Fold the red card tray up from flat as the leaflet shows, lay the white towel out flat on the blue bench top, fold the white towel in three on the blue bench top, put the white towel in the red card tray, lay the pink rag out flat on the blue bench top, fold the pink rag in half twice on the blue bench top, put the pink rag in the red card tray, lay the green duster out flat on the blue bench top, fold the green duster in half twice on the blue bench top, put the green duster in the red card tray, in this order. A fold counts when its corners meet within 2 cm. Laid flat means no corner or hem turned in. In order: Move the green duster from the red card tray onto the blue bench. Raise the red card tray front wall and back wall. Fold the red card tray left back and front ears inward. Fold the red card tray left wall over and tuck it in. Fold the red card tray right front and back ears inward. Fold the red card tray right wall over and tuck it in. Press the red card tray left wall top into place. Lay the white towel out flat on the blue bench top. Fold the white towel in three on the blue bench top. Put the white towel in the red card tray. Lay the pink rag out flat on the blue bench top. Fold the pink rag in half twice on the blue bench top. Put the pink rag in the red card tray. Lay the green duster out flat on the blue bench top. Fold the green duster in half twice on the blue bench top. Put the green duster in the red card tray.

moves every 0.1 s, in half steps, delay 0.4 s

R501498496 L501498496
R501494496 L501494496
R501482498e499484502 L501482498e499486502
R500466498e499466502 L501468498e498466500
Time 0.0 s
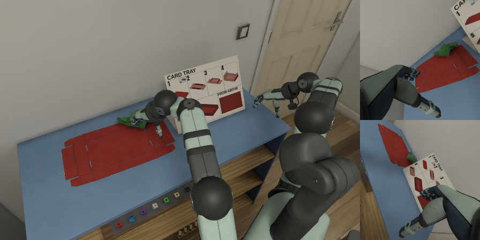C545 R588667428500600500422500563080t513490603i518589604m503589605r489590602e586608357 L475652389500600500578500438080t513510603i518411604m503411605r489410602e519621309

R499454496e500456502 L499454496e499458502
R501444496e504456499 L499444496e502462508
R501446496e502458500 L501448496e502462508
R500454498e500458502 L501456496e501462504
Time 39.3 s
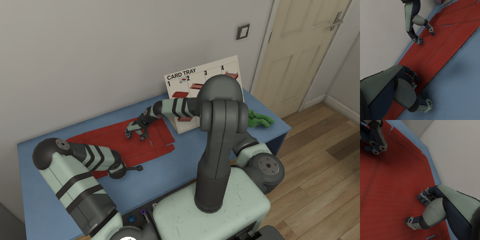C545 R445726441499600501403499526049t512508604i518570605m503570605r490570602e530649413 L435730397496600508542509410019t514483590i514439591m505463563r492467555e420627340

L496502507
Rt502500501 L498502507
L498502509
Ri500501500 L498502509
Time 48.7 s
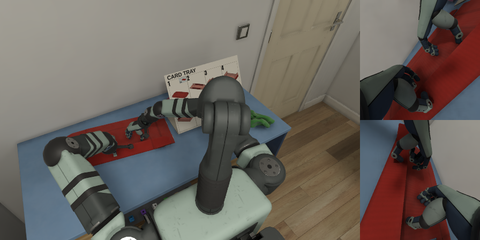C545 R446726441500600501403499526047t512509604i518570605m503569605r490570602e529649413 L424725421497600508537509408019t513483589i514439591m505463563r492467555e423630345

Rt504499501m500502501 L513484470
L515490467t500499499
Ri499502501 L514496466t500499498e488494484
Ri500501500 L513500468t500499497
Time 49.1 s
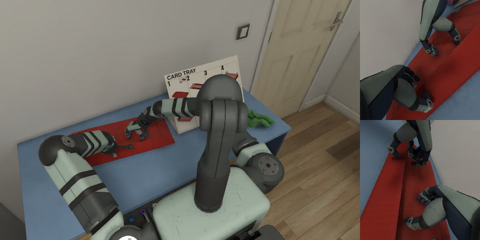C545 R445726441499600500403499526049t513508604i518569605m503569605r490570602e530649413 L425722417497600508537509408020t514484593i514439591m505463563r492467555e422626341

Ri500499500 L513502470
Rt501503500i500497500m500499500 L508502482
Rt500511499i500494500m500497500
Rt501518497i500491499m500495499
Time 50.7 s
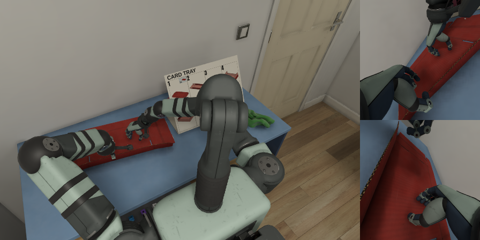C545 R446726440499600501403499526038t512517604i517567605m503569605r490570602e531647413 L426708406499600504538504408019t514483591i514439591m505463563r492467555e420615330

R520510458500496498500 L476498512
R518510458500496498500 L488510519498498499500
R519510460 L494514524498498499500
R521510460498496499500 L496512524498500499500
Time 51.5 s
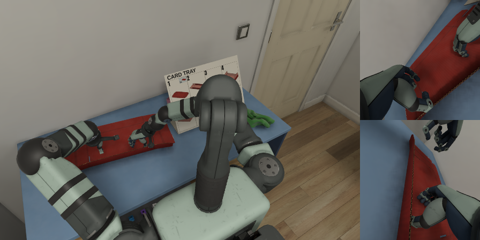C545 R452726426500600501402500522044t510513604i517569605m503570605r490570602e539644416 L415707411502600495543495410019t514483591i514439591m505463563r492467555e420618333

R523512459498496499500 L494512524498500499500
R522512457e512508505 L495510522498500499500
R524510457500496498500 L497506511
R523510461
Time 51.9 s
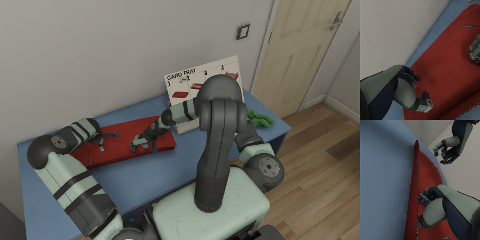C545 R456726418499600501402499519043t509514604i517569605m503569605r490570602e542642416 L413710416503600494543493410019t514483591i514439591m505463563r492467555e422622339

R516510475
R509510487498498500500 L501498498
hold
hold
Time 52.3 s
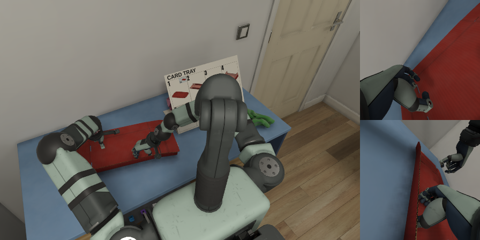C545 R460726410500600501401500517043t510514604i517569605m503569605r490570602e544641417 L412712420504600492543491410019t514483591i514439591m505463563r492467555e423624342

R504506499500500498500 L496508524500506500500
R504502499 L489516548500514500500
R501500504 L487518557500516500500
R501498506 L489514554502516501500
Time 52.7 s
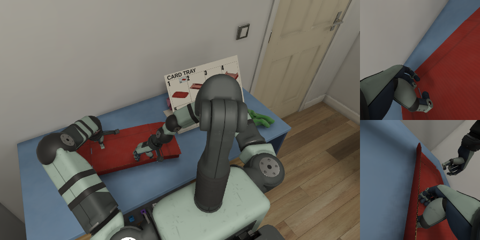C545 R461726408499600500401499516043t509514604i517569605m503569605r490570602e544641417 L412712420504600492543491410019t514483591i514439591m505463563r492467555e423624342

R501494504 L490514552502516501500
R500492502 L491514554502516501500
Rt500498500i500501500m500501500 L489512554502516501500
L489514548502514500500
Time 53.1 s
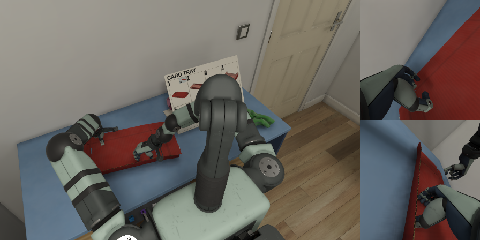C545 R460726409500600500401500515044t512512605i518569605m504569605r490570602e544641417 L410716430503600492535491407019t514483591i514439591m505463563r492467555e427633349

L493518531502508500500
L500522515
L501524506
L503526503
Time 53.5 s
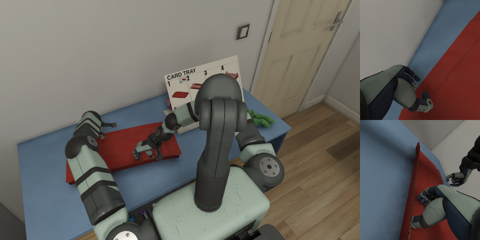C545 R460725410500600500401500516047t512510605i517569605m503570605r490570602e544640417 L407719443502600492523492403019t514483591i514439591m505463563r492467555e433648358

L502522500
L503518495
L502514493
L502512493
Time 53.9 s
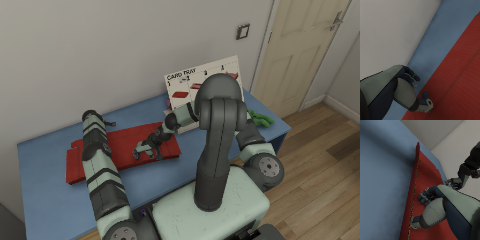C545 R460725410500600500401500516048t512509605i517570605m503570605r490570602e544640417 L406724447502600493521493402019t514483591i514439591m505463563r492467555e438660361

L504506493
hold
hold
L504498491
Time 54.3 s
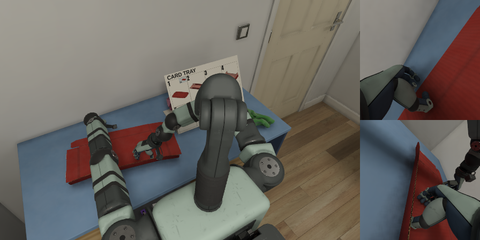C545 R460725410500600500401500516048t512509605i517570605m503570605r490570602e544640417 L406729448502600493521493402019t514483591i514439591m505463563r492467555e440668361

hold
hold
hold
hold
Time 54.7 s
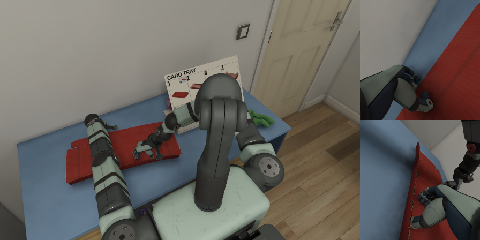C545 R460725410500600500401500516048t512509605i517570605m503570605r490570602e544640417 L406730448502600493521493402019t514483591i514439591m505463563r492467555e440668361

L501498487e489476499
L504498484
R501500496 L508496482
R504500493 L509496479500498500500
R509500485500498500500 L510496475500494500500
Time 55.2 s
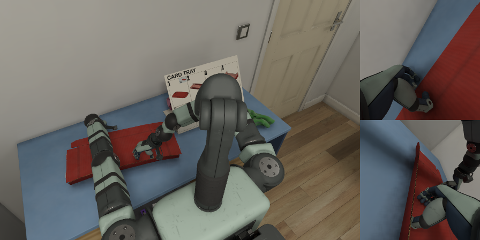C545 R460725410500600500401500516048t512509605i517570605m503570605r490570602e544640417 L406730448502600493521493402019t514483591i514439591m505463563r492467555e439666361

R511498479500496500500 L513496468498492500500
R514498472500494500500 L511496460498490500500
R517498469500494500500 L511498454498490500500
R518500467500492500500 L511498452498488499500
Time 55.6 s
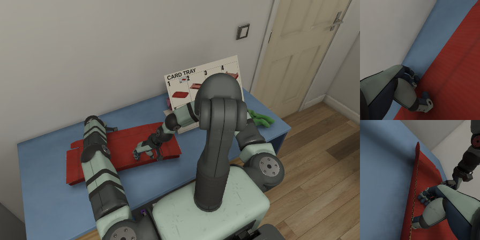C545 R461726408500600500401500515048t512509605i517570605m503570605r490570602e545640417 L408729444502600493523493403019t514483591i514439591m505463563r492467555e434654359

R520500464500492500500e509506504 L513500451500486498500
R518500465500494500500 L511500452500488498500
R516500467500494500500 L511500452498490500500
R514500472500494500500 L508500459498490500500i500500501
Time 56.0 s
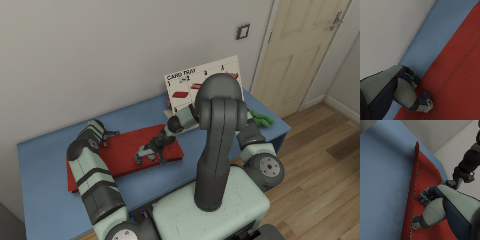C545 R464725402500600500401500510048t512509605i517570605m503570605r490570602e546639417 L410729435502600492531492405019t514483591i514439591m505463563r492467555e428643354

R511500477500496500500 L506500467498490499500
R508498482500496500500 L505500478
L504500484498496500500i500499501
R486496512500492500500
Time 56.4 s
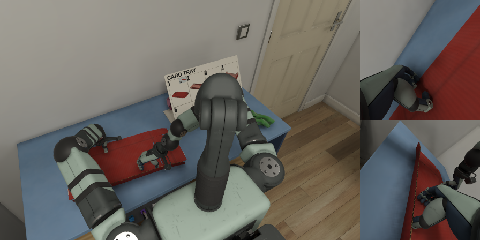C545 R468725395500600500400500505048t512509605i518570605m503570605r490570602e547639418 L412729426503600492539492408019t514483591i514439591m505463563r492467555e425636349

R470494528500484500500
R461494534500482500500
R459494535500482500500
R458498539500478500500
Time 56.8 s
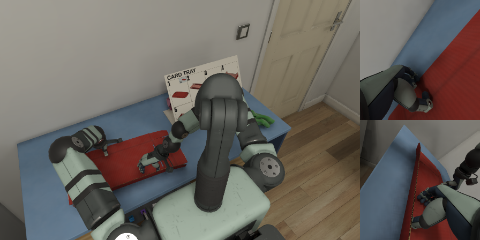C545 R467725394500600500400500501048t512509605i517570605m503570605r490570602e547639417 L412729422504600491542491410019t514483591i514438592m505463563r492467555e424634348

R463502540500476502500
R478508526500484502500
R494512508 Li499499500
R501512498
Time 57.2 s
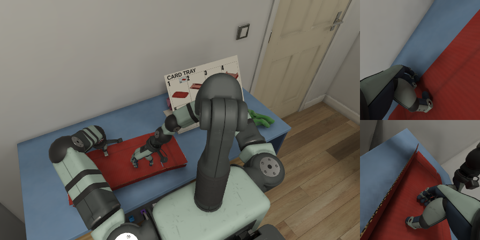C545 R458724403500600500401500486048t512509605i517570605m503570605r490570602e542640416 L412729422504600491542491410019t514483591i514438592m505463563r492467555e424634348

R503512497e499516502
Rt501500500
hold
Rt502501500
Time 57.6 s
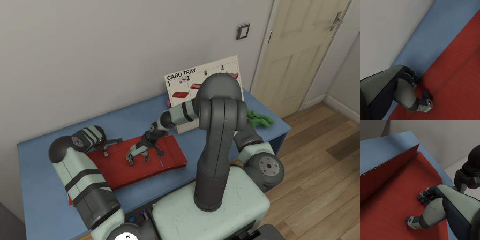C545 R455726406499600500402499479048t512509605i518570605m503570605r490570602e540642416 L412729422504600491542491410019t514483591i514438591m505463563r492467555e424634348

R506512499 Li499500501
hold
L503500495
Rm500500501 Li499500501
Rt502502501 L504502493
Rt503502501 L504502491i500501500
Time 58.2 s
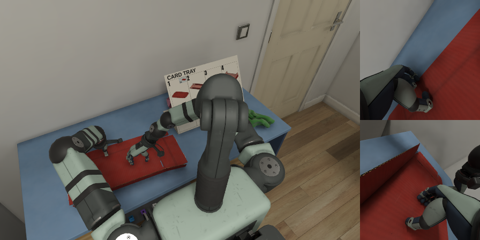C545 R455726406499600500402499479049t512508604i518570605m503570605r490570602e540643416 L412729422504600491542491410019t514483591i514438591m505463563r492467555e424635348

hold
hold
Rt503502500 L501498498
L501492496
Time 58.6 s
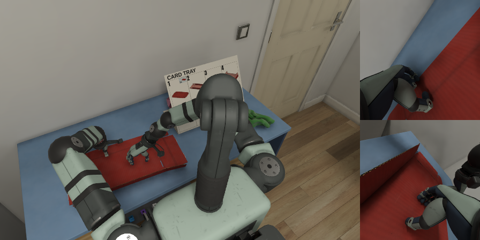C545 R455726406499600500402499479049t512508605i518570605m504570605r490570602e540643416 L413729421504600492542491410020t514483591i514438592m505463563r492467555e424634348

Rt503503500 L501490496
Rm499500500 L503490497
L503490497
L501490498
Rm499500501 L501490498
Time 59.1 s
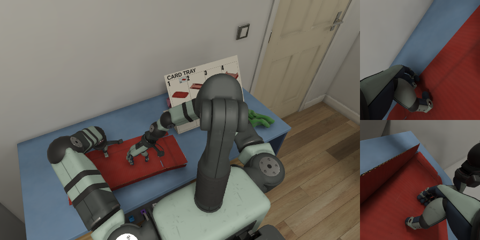C545 R455726406499600500402499479049t512508605i518570605m504570605r490570602e540642416 L413728420504600491542490410019t514483591i514439592m505463563r492467555e423633347

Rt504503500 L503488495
L503486495
L501486496
R505514497500502498500 L501490496
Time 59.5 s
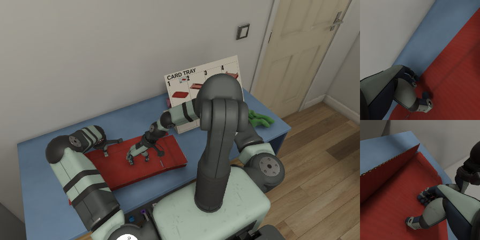C545 R455726406499600500402499479049t512508605i518570605m503570605r490570602e540642416 L413726420504600491542490410019t514483591i514439592m505463563r492467555e423631346

Rt504504500m500501500 L500496498
hold
hold
Rm500501501 L498502509490500494500
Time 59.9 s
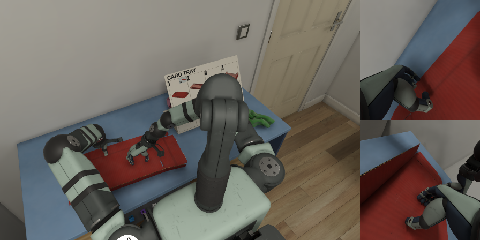C545 R455726406499600500402499479049t512508604i518570605m503570605r490570602e540643416 L414724419504600491542490410019t514483591i514439592m505463563r492467555e423629345

L496504516479500489500
L495506522474500488500
L497508521475500490500
L500512515486500493500
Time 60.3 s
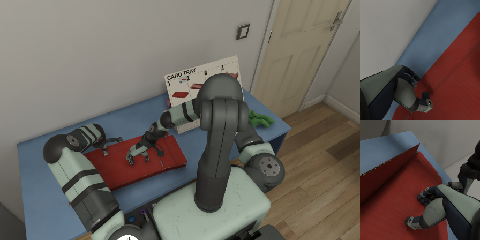C545 R455726406499600500402500479049t512509604i518570605m503570605r490570602e540642416 L414724419504599490542489410019t514483591i514439592m505463563r492467555e424630346

L500516508495500497500
L500512502
L501508498
L500504498
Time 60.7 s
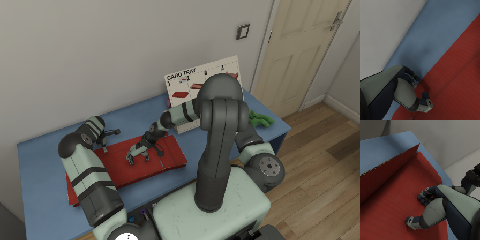C545 R455726406499600500402499479049t513509604i518570605m503570605r490570602e540642416 L413725424513595473540470414019t514483591i514439592m505463563r492467555e430638354

L500504498
L500504498
hold
hold
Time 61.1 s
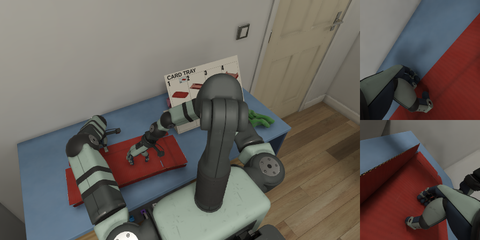C545 R455726406499600500402499479048t513509604i517570605m503570605r490570602e540642416 L413728424513595472540469414019t514483591i514439592m505463563r492467555e431640355

L503502495i500499500
Rt503504501 L504502491
Rm500500501 L503502489
L505502488
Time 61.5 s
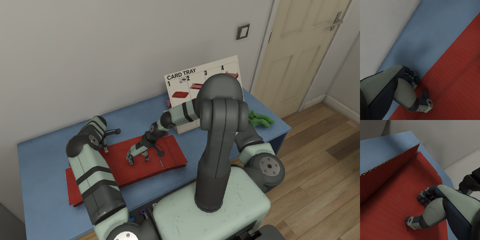C545 R455726406499600500402499479048t513509604i517570605m503570605r490570602e540642416 L413728424513595472540469414019t514483591i514439591m505463563r492467555e431640355

L505504486
L507504486i500503500
L505504488i500505500
R504514499t503504500
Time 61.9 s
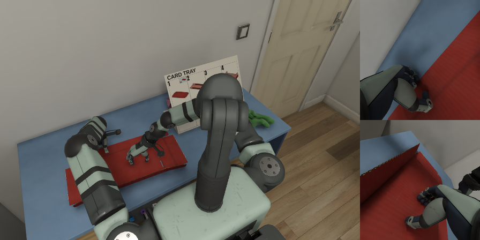C545 R455726406499600500402500479048t513509605i517570605m504570605r490570602e540642416 L414728423513595472540470414021t514483591i513435591m505463563r492467555e430639354

Li501507500
Rt502504499 Li501508499
Rm498501500 L504504491i501509499
L506502490
Rm498502501 L506498490i501509499
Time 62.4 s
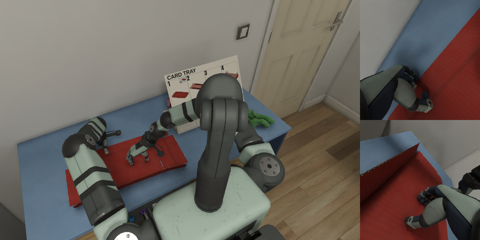C545 R455726406500600500402500479048t513508605i517570605m504569605r490570602e540642416 L414728422513595473540470414022t514483591i513434592m505463563r492467555e430638354

Rt501505500 L508496492i501509498
Rt501506500 L509494494
Rt500506500m499503501 L509492494i502510497
L507490494i501506498
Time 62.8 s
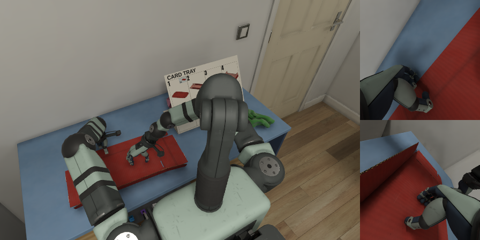C545 R455726406499600500402499479049t514508604i518570605m503569605r490570602e540642416 L414728422513595472540470414021t514483591i513436592m505463563r492467555e429637353

Rt499506500 L503488497i500497501
Rm500502501 L501486498i499494501
L500486498
L499488496
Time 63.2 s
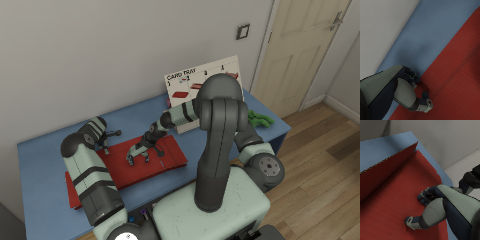C545 R455726406499600500402499479049t514508604i518570605m503570605r490570602e540643416 L415726421513595472540469414016t514483591i515444590m505463563r492467555e429635353

Rt498506500
Ri500499500 L500496498
L500498500
hold
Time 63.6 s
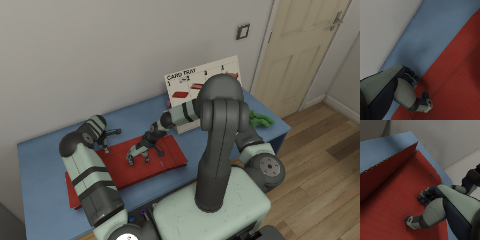C545 R455726406499600500402499479049t514509604i518570605m503570605r490570602e540643416 L415723420513595472540469414019t514483591i514439591m505463562r492467555e429633352

Rt497506500
hold
R504506501 L499498502504500501500t499503500i499496500
R506494500500504500500 L498496507509500504500t499505500i499495500
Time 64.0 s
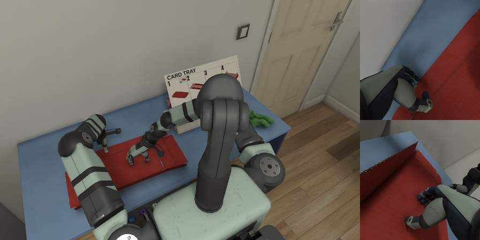C545 R455726406499600500402499479048t514509604i518570605m503570605r490570602e540643416 L415723420513595472540469414019t514483591i514439591m505463562r492467555e429633352

R508480500500508500500t498503500m500501501 L497492511514500507500t499503500i499497500
R508470500500508500500t500498500 L499492511515500509500t499505500i499496500
R508466498500506500500t501495500m500499500 L498492509514498507500t500503500
R508466498500506500500m500498499 L496492509516498506500t500505502i500494502
R511470495500512500500 L496494509516500506500t500502500i500498500
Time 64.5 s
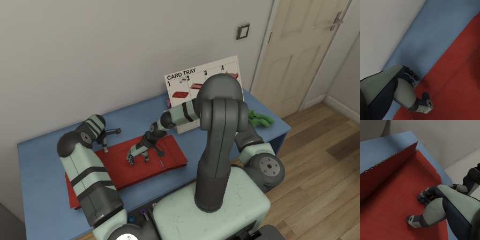C545 R456725406500600500402500481044t511514604i518569605m503572606r490570602e541641416 L415723422511596476541474413024t513486591i513435591m505463562r492467555e428632351

R516474488501522504500 L497494511514500507500t501505503i500496503
R520478481501530504500 L497494513514498507500t500502501i500499501e493510498
R522478480501532504500 L495492512515498509500t500505505i500495505
R522478480501532504500e512490499 L494494510514500507500t499502503i500498503
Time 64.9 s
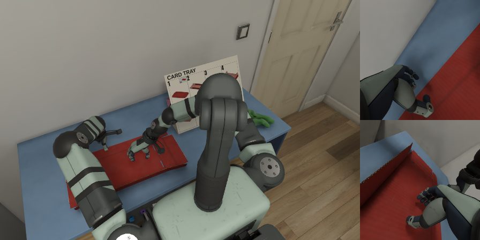C545 R457718406500600500401500487047t512510604i518569605m503570606r490570602e544636416 L413721425506599488542486411031t513490592i513431592m505463562r492467555e427631349

R522478480501532506500 L495492512516500506500t500505506i500495506
R520480481501532506500 L496500509512500505500t500507508i500493508
R520480481501532504500 L498510509t501510508i500493508
R518484481500532502500r500499500 L500520506t500509505i500494505
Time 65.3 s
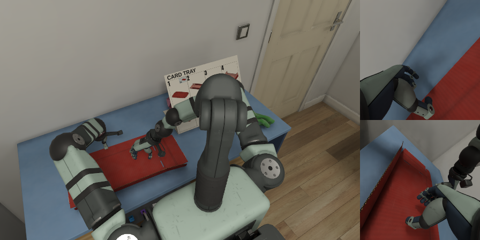C545 R461713403497600501400497509047t512509604i518569605m503570605r490570602e548632416 L412720428501600498543498410037t513494595i513427596m505463562r492467555e425631348

R517492479500532502500 L500522506t500507501i500492500
R516498475503532503500t501501500i500499500m500499500 L499518504t499505499i500494499
R517502477503532503500r500499500 L502514501
R517502477503532503500r500498500 L501510498
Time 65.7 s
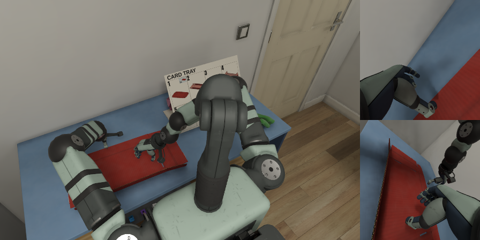C545 R465709399494600503406493533047t512509604i518569605m503570605r490570602e547627413 L411721431498600504543505410051t513504604i513418605m505463562r492467555e425633348

R517504477503534503500t500507500i500496500m500498500 L503510497
R517504477503534503500t500501500i500499500m500499500 L503508497
R518502475503532503500t500505500i500497500m500498500
R518500475503532503500t500499500i500499500r500499500e433478432
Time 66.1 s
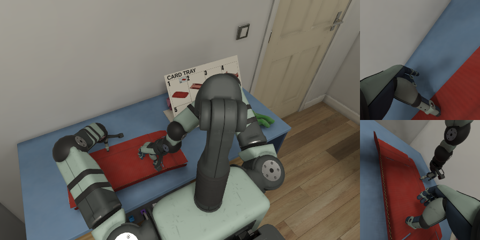C545 R469709395492600506417490554046t513510604i518569605m503569605r490569602e536622407 L411725432498600504543505410060t513510603i513411604m505463562r492467555e425636350

R519502477503534503500e434472420 Lt501500500
R516500483503528503500
Re483512490
Re500528525
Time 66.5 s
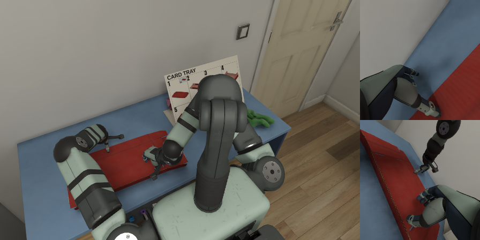C545 R472710390491599510432487573041t513514605i517566605m503567605r490568602e521617394 L411726432498600504543505410060t512510603i513411604m505463562r492467555e426637350

R506502499500506500500t500501500m500499500r500499500 Lt500501500
R512502489502518501500 Lt500501500
R512504483503522503500e467496452
R507514488502514501500 L500500494
